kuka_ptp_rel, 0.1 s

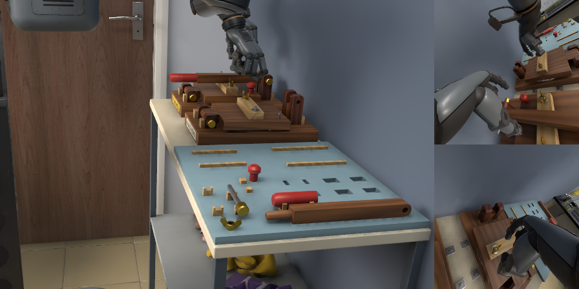R joints 74 18 -80 84 61 -104 149, 562 41 948, -4 17 -99, 35 -92 -17, 16, tips 17 23 108, 26 69 109, 6 43 75, -13 40 66. L joints 53 63 -53 78 120 -54 -59, 652 234 978, 8 -19 -98, -38 90 -21, 56, tips 17 3 124, 28 -95 125, 6 -44 75, -13 -41 66. Torso joints 722. Base. Camera -91 -1167 1246, 41 85 -34, 91 -41 6

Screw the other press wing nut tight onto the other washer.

R: PTP_REL {A1 -0.06, A2 0.07, A3 0.06, A4 0.13, A5 -0.06, A6 -0.06, A7 0.02}
L: PTP_REL {A1 -0.40, A2 -0.43, A3 0.12, A4 -0.33, A5 -0.23, A6 0.16, A7 -0.36}
L: GRIP(55.8)
SET_torso({t1 5.6})
